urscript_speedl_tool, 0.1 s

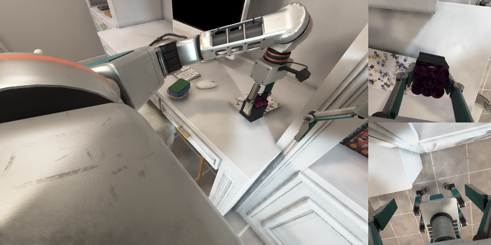R 301 283 147, 0 100 0, 59 0 -81, 144. L 263 393 441, 0 100 -1, -87 -1 -49, 59. Camera 489, 0 74 67, 100 0 0

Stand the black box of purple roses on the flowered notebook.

speedl(in_tool([0.000, 0.000, 0.000, 0.00, 0.00, 0.00]), a=5) # right
rq_move(0) # right
speedl(in_tool([-0.070, -0.109, 0.001, 0.00, 0.00, 0.00]), a=5) # left
rq_move(161) # left
